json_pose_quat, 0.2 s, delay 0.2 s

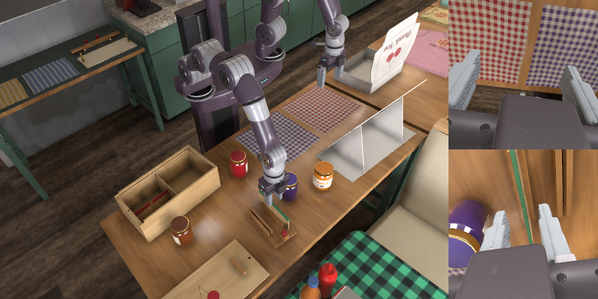R 518 -219 109, 0 0 -100, -5 -100 0, 36. L 329 264 282, 0 0 -100, 0 -100 0, 94. Base. Camera 1033 -702 1092, -60 36 -71, 60 79 -10
{"right": {"position": [0.518, -0.219, 0.109], "rotation": [0.000, -1.000, 0.027, 0.001], "gripper": 0.036}, "left": {"position": [0.329, 0.264, 0.282], "rotation": [0.000, -1.000, 0.000, 0.001], "gripper": 0.094}, "base": [0.000, 0.000, 0.000]}

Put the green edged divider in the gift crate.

{"right": {"position": [0.518, -0.218, 0.102], "rotation": [0.003, -1.000, 0.027, -0.002], "gripper": 0.029}, "left": {"position": [0.328, 0.264, 0.282], "rotation": [0.001, -1.000, 0.000, 0.000]}}
